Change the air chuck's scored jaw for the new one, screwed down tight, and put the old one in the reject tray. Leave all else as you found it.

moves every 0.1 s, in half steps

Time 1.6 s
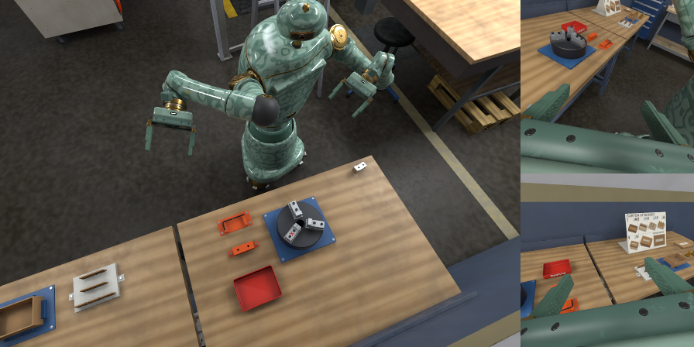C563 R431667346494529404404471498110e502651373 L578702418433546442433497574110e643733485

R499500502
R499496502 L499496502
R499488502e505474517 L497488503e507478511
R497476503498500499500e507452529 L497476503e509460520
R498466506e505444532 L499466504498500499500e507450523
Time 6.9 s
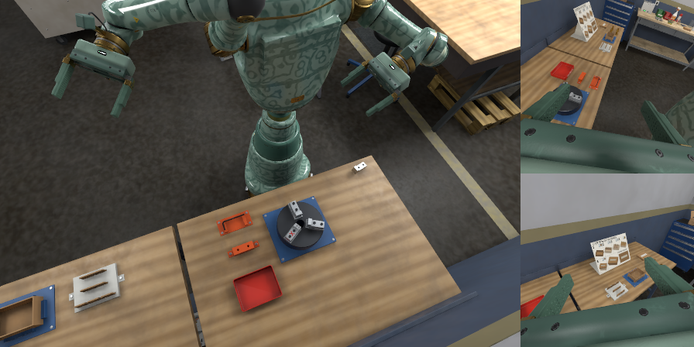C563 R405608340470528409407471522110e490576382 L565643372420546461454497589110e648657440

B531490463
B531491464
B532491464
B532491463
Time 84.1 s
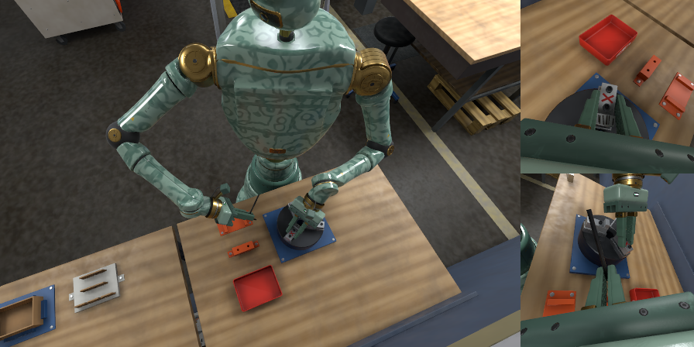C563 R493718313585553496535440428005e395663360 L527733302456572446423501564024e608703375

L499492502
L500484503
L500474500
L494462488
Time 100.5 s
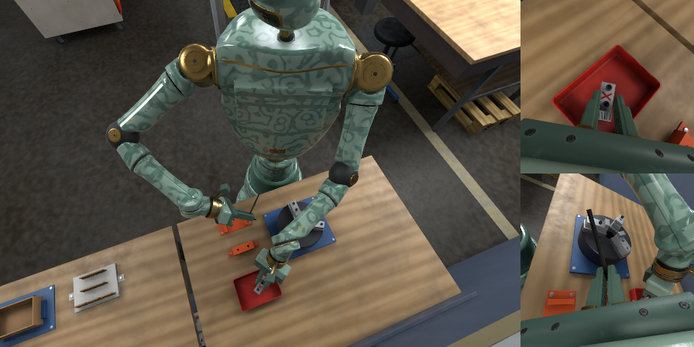C563 R493718313585553496535440428005e395663360 L500749261465579450419501558020e567691340

hold
hold
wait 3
L500494500
L500488500
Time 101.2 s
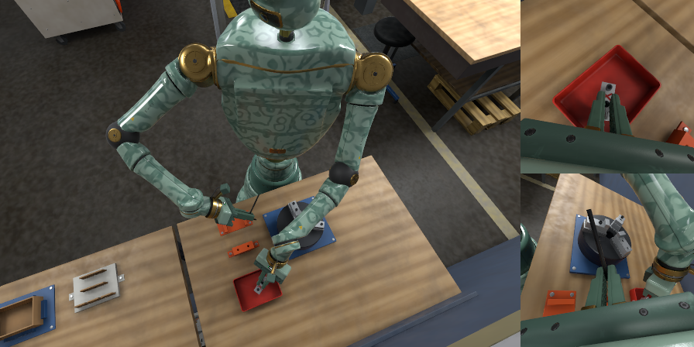C563 R493718313585553496535440428005e395663360 L500748261465580450419501558009e567691340

L500474500
L502462504e509506505
L512444520500502500500e526514513
L526434538
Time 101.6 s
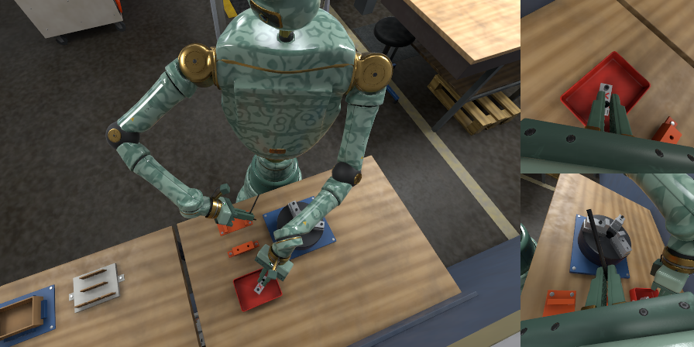C563 R493718313585553496535440428005e395663360 L501741263465579450419501559009e570693342

L542432562500504500500
L556438584
L564442595502504501500
L566448597503506500500e575522553
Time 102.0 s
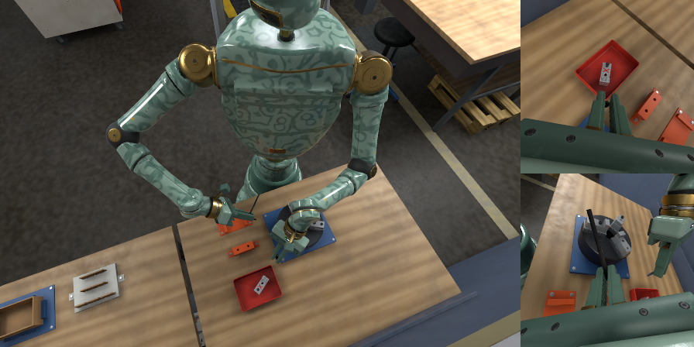C563 R493718313585553496535440428005e395663360 L513725281463579451421500561009e586699350

L564456595501506498500e570516554
L563468591501504498500e570510554
L556494581e566506555
L543520565503502500500e553504553
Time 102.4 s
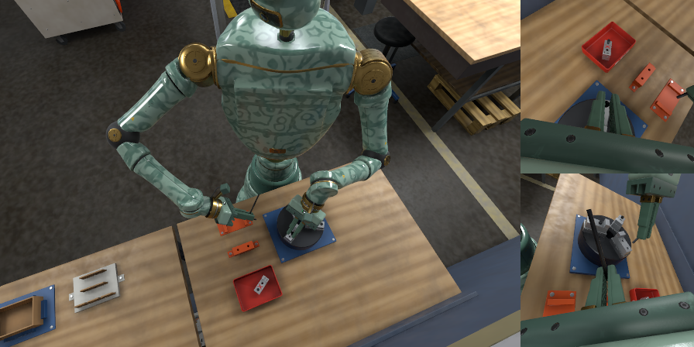C563 R493718313585553496535440428005e395663360 L526721300462579452422500563009e601701363

L524526537
L510520516500502500500
L502512504
L500504503
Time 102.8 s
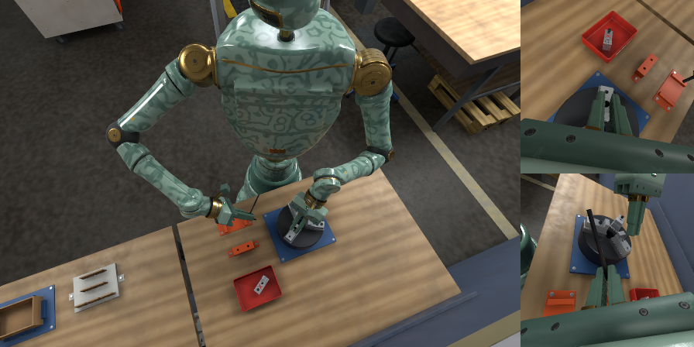C563 R493718313585553496535440428005e395663360 L528724303461579453423500564009e606702368

hold
hold
L500502500
L498504499
L498506499
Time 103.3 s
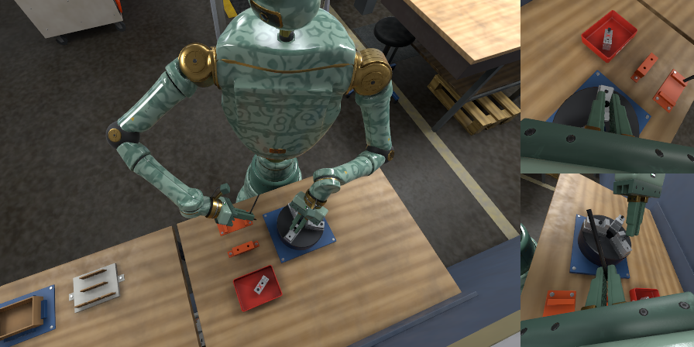C563 R493718313585553496535440428005e395663360 L528725303461579453423500564009e606702368

L497506500
L499506502
L502504501
L502502501
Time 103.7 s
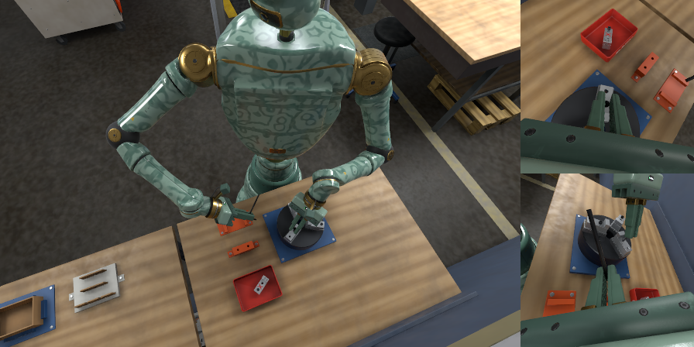C563 R493718313585553496535440428005e395663360 L528726303461579453423500564009e606702368

hold
hold
L500504500
L500508500
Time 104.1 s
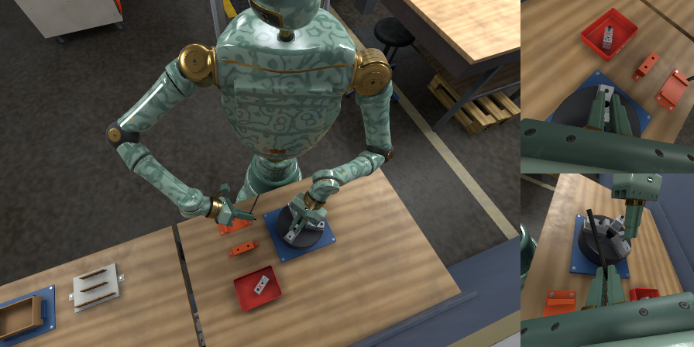C563 R493718313585553496535440428005e395663360 L528727303461579453423500564009e606702368

L500514500
L499518502
L502516501
L502512501
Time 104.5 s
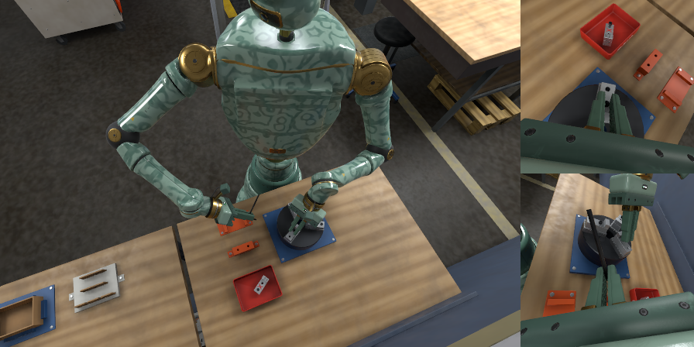C563 R493718313585553496535440428005e395663360 L528730303461579453423500564009e606702369

L502508501
L500504500
L499502502
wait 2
L499502502501500498510
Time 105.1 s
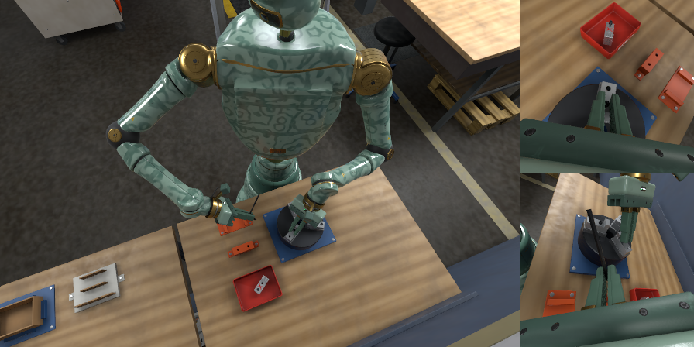C563 R493718313585553496535440428005e395663360 L528731303461579453423501564009e607702370

L499502502501500498509
hold
hold
L498492496
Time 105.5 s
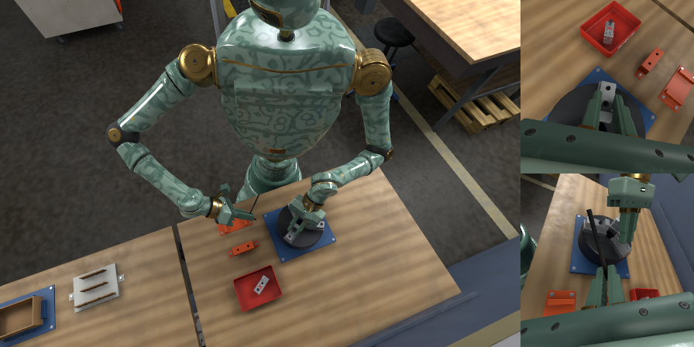C563 R493718313585553496535440428005e395663360 L528731303462580453423501564018e606702370

L495482491
L483474473500498500500e473502476
L465472448e448502456
L446482423500496500503e431496436
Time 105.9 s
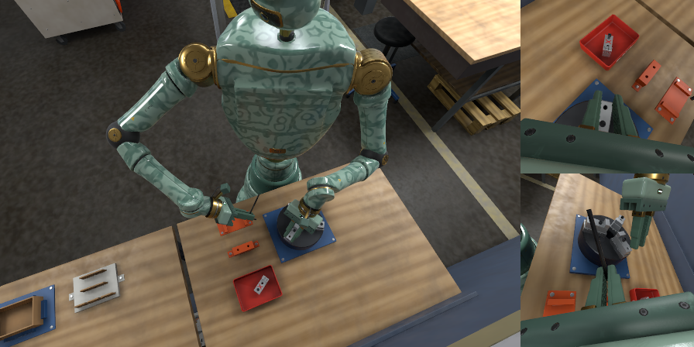C563 R493718313585553496535440428005e395663360 L522726295462580453422501563018e600702364

L436500405500496500500e420488430
L431514398500496500500e414480431
L429524397499496502500e415472434
L429534400499496502500e414464438
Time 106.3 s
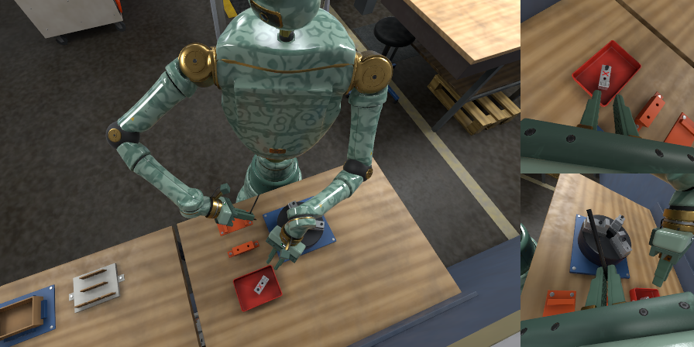C563 R493718313585553496535440428005e395663360 L507731272464580452420500560021e582698349

L434544403497496500500e413456443
L449546423497496500500e423458456
L467542448
L483528473497498500500
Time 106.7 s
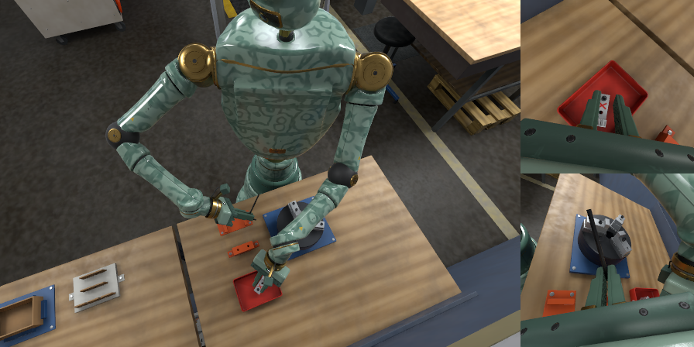C563 R493718313585553496535440428005e395663360 L497740258465580451419501559021e565689339

L495512491
hold
hold
hold
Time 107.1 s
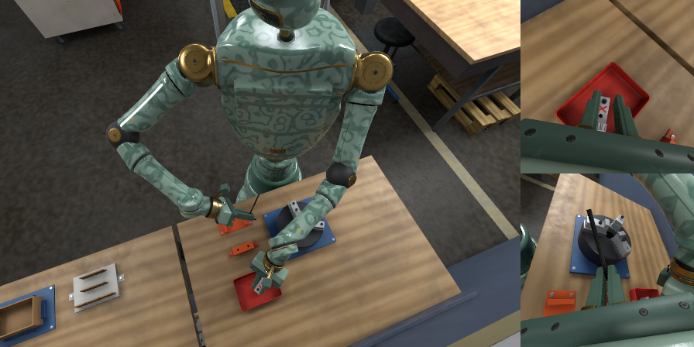C563 R493718313585553496535440428005e395663360 L497741257465579450419501558021e564688338

L501508498
L500516497
L497522495
L497528495
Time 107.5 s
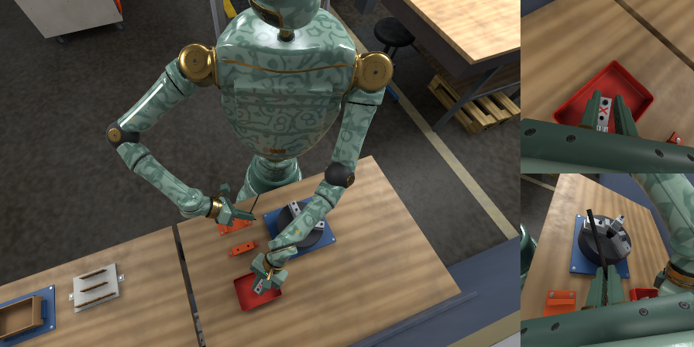C563 R493718313585553496535440428005e395663360 L496745256465580450419501558021e562687338

L497526497
L498518499
L498508499
L500504500
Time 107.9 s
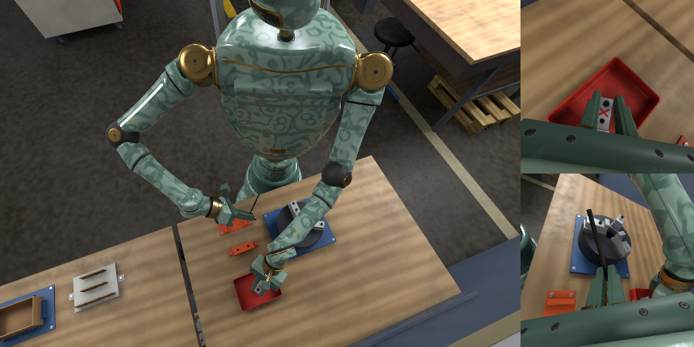C563 R493718313585553496535440428005e395663360 L496749256465579450419501558021e559686337

hold
hold
L500500500500500500479
hold
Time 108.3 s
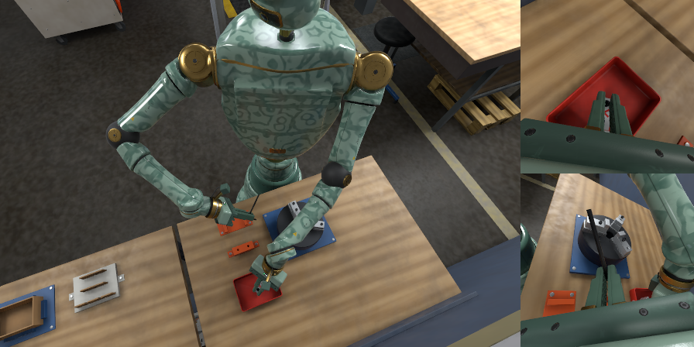C563 R493718313585553496535440428005e395663360 L496749256465579450419501558009e559686337

hold
L502498501
hold
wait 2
L500494500
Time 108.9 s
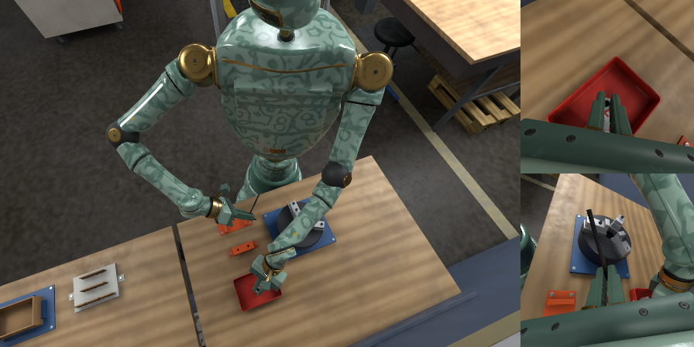C563 R493718313585553496535440428005e395663360 L496749256465580450419501558009e559686337

L500486500
L500474503
L503464505
L512446520
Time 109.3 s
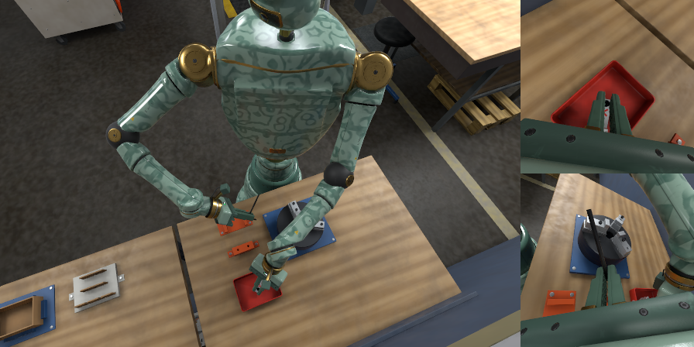C563 R493718313585553496535440428005e395663360 L496744256465579450419501558009e562687337

L524434537500502500500
L542432562502504501500
L554438582503506500500e579544546
L563448594e577542554
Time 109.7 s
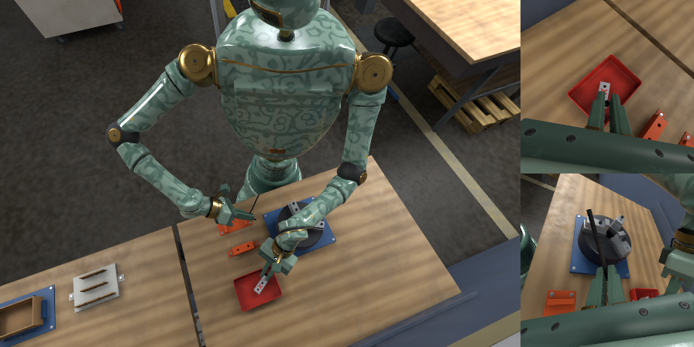C563 R493718313585553496535440428005e395663360 L504730268464579451420501560009e577695344

L565456598501504498500e576534556
L565462601500506500500e577526557
L563470600e574518557
L554490582503504500500e563512553
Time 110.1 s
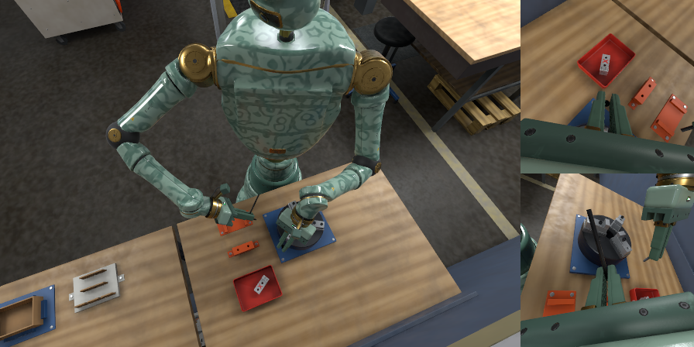C563 R493718313585553496535440428005e395663360 L516722287462579452422501562009e594701357

L541512561
L521520535
L507518513
L502512501
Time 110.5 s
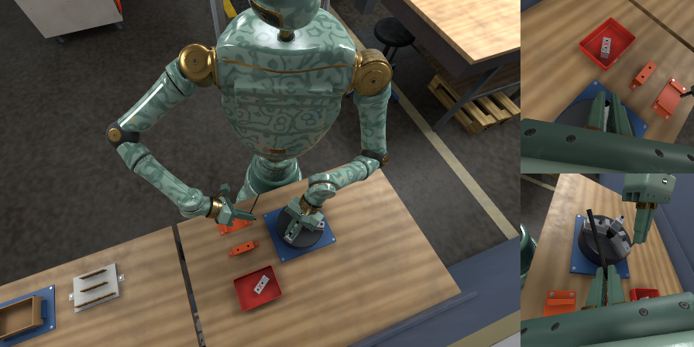C563 R493718313585553496535440428005e395663360 L524724298462580453423500563009e600702364

hold
hold
hold
L499500502
L499502502
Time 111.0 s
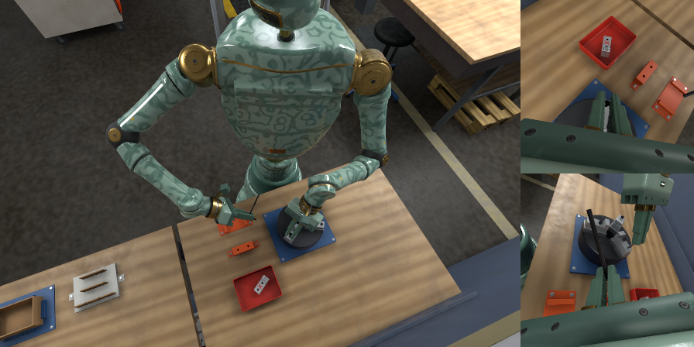C563 R493718313585553496535440428005e395663360 L524725298462580453423500563009e600702364

L499506502
L502508501
L502508501
L500506500
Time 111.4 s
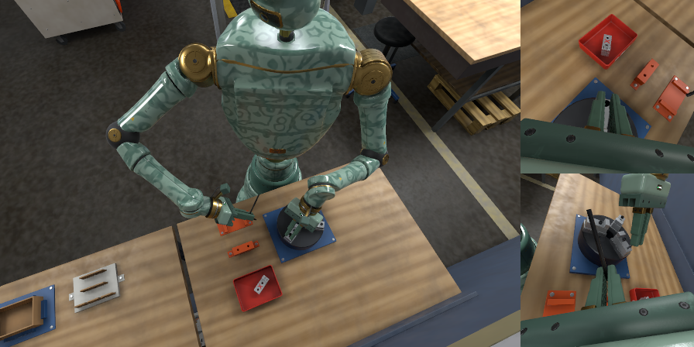C563 R493718313585553496535440428005e395663360 L524726298462580453423500564009e601702364

hold
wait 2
L502502501
L502508501
L500514500
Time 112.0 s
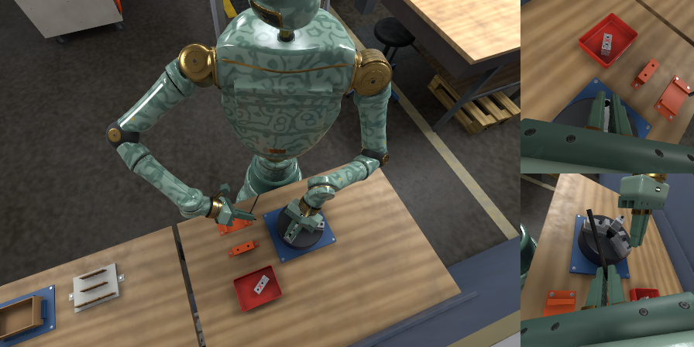C563 R493718313585553496535440428005e395663360 L524727298462580453423500564009e601703365

L500518500
L499516502
L500514503
L502508501
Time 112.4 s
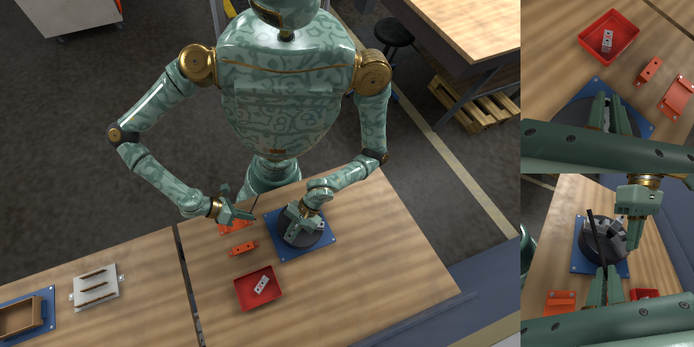C563 R493718313585553496535440428005e395663360 L524731298462580453423500563009e601703366

L500504500
hold
hold
R511496506486486502500 L499500502500500500510
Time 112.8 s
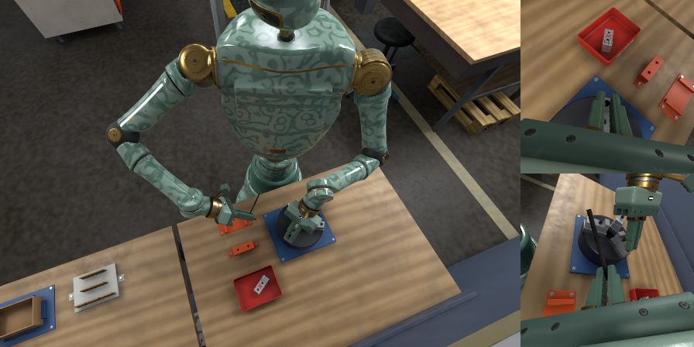C563 R493718313585553496535439429005e395663360 L524731298462580453423500563009e601703366

R521492512470470502500 L499498502500500500509
R536488519449450503500 L500488500502500501500
R546484522432432502500 L506470499503496505500
R551486523425424501500 L522448492513488518500e513492493
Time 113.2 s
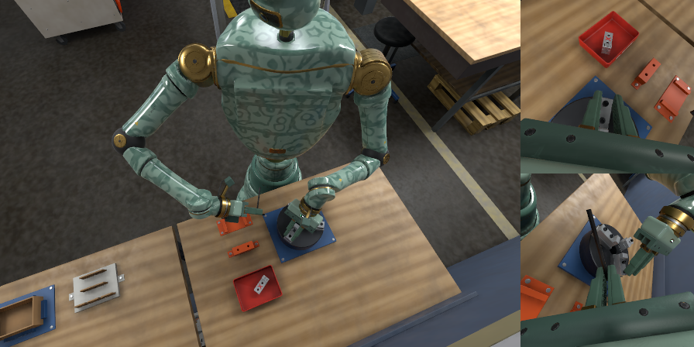C563 R502715317583555508556420479005e399666356 L524727298460580454421496562018e602702365

R549488522423422500500 L541432487525480530524e530484491
R545490518423422497500 L573434486537474540500e557472497
R541494515424420495500 L597442491545470546500e582462510
R540498514425420494500 L616450509551468549500e600452532
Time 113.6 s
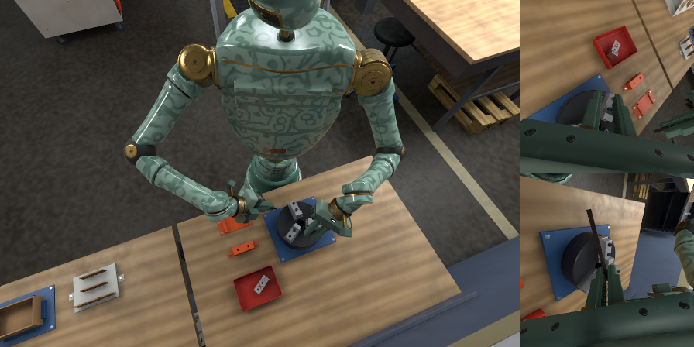C563 R511714321576562521542429557005e408669349 L541714296444576466418457538018e613697365

R538498510427420492500 L624454531553468545500e608442551
R536500506427418492500 L621458557556470542500e607432571
R535502505429416492500 L608462574555474537500e596428582
R531506499429414492500 L576470574546480529500
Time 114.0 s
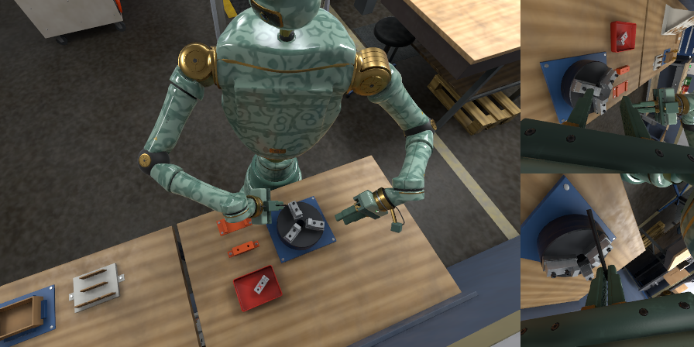C563 R519714322564571528488473595005e418671343 L566705308429568481431427497042e635683380

R528508497432414492500 L544480564533486519500
R526508493435412491500 L520492536518494509500
R526508490438410494500 L506498512
R525510484440408495500
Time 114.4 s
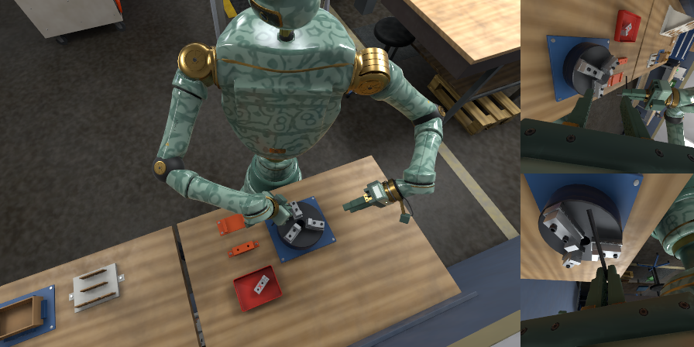C563 R525716321549582529430518569005e430672337 L569703314425565485437424486042e641677388

R522510482441406496500
R522508479444402499500 L500500503
R520506475449402500500
R517506470452400502500
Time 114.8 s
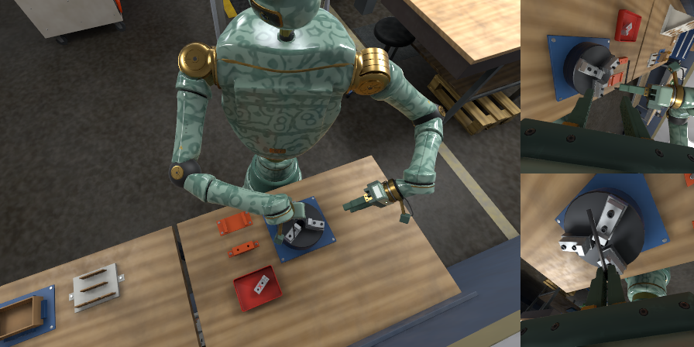C563 R530719316531592522406533495005e444670332 L570703315425565485437424486042e641677388

R514504467455400508500
R512502463457398512500
R510502462463398514500
R506504464471406517500
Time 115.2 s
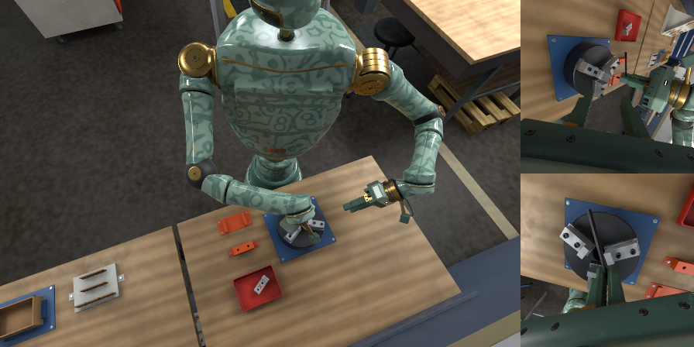C563 R532720308510599509437514424005e457667329 L570703315425565485437424486042e641677388

R504508467476422517500
R502510478484452510500
R501512493493480505500
R498508499499494502500
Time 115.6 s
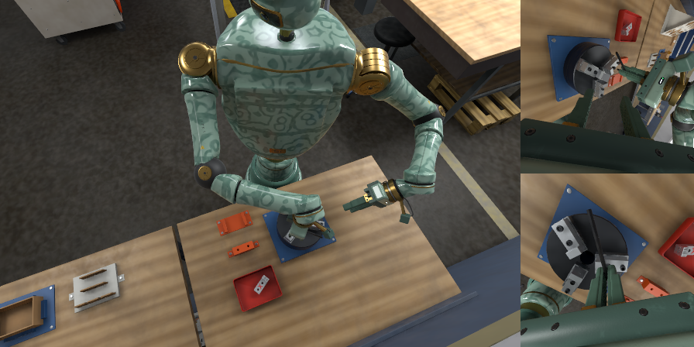C563 R533722304501600501462502408005e463666329 L570703314425565485437424486042e641677388

hold
R500500500498500499500
hold
hold
